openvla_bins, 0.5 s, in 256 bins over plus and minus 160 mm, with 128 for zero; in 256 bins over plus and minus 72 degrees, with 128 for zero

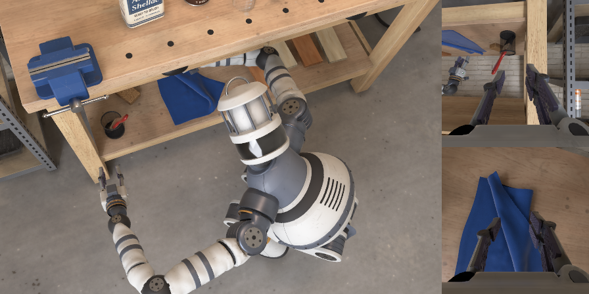R -154 -342 1820, -25 -7 97, 83 -53 17, 55. L -381 89 1498, -30 -65 70, -95 25 -17, 40. Camera 1664, 8 -37 -93

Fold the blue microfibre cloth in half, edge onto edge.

199 166 124 116 127 109 118 128 128 128 128 128 128 85
